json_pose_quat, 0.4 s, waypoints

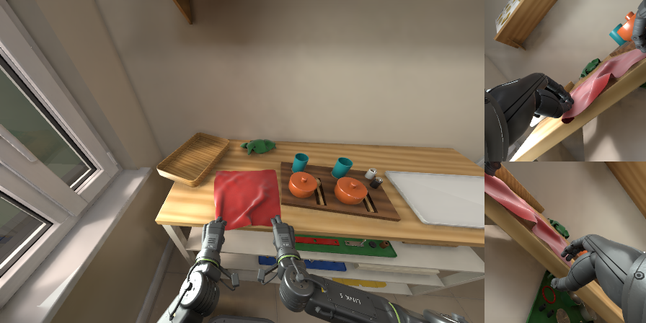R 405 -93 855, 58 0 -82, 81 8 58, 44, tips 13 11 104, 20 67 106, 5 68 106, -8 34 55, -18 33 50. L 391 90 886, 69 -1 -73, -73 1 -69, 0, tips 13 -40 102, 20 -45 105, 5 -43 104, -8 -34 51, -18 -33 46. Base. Head 4 42. Camera 134 5 1416, 74 5 -67, 7 -100 0
{"right": {"position": [0.405, -0.093, 0.855], "rotation": [0.223, 0.645, 0.701, 0.206], "gripper": 0.044, "thumb": [0.013, 0.011, 0.104], "index": [0.020, 0.067, 0.106], "middle": [0.005, 0.068, 0.106], "ring": [-0.008, 0.034, 0.055], "little": [-0.018, 0.033, 0.050]}, "left": {"position": [0.391, 0.090, 0.886], "rotation": [0.260, -0.651, 0.663, -0.263], "gripper": 0.000, "thumb": [0.013, -0.040, 0.102], "index": [0.020, -0.045, 0.105], "middle": [0.005, -0.043, 0.104], "ring": [-0.008, -0.034, 0.051], "little": [-0.018, -0.033, 0.046]}, "base": [0.000, 0.000, 0.000], "head": [0.070, 0.732]}

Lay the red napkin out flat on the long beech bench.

{"right": {"position": [0.406, -0.092, 0.854], "rotation": [0.223, 0.645, 0.702, 0.203], "gripper": 0.042, "thumb": [0.013, 0.010, 0.104], "index": [0.020, 0.065, 0.105], "middle": [0.005, 0.067, 0.105], "ring": [-0.008, 0.033, 0.056], "little": [-0.018, 0.033, 0.051]}, "left": {"position": [0.377, 0.070, 0.876], "rotation": [0.292, -0.595, 0.672, -0.329], "gripper": 0.032, "thumb": [0.013, -0.015, 0.104], "index": [0.020, -0.064, 0.105], "middle": [0.005, -0.064, 0.105], "ring": [-0.008, -0.034, 0.055], "little": [-0.017, -0.033, 0.049]}}
